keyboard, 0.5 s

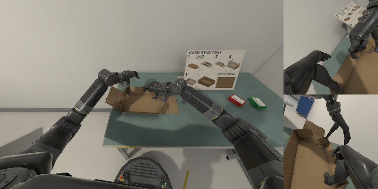R 48 489 431, -24 95 18, -76 -30 57, 40, tips 15 9 117, 15 85 118, 6 44 74, -10 40 66, -22 39 59. L -62 449 505, 22 94 28, -57 35 -74, 96, tips 15 12 123, 21 -104 125, 4 -106 125, -13 -107 121, -28 -104 102. Base. Head 6 46. Camera 570, 0 75 66, 100 1 0

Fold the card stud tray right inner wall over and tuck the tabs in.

R> d93 r19 s4 i7 e6 j6 thumb 1 1 0 L> d2 f69 w4 q2
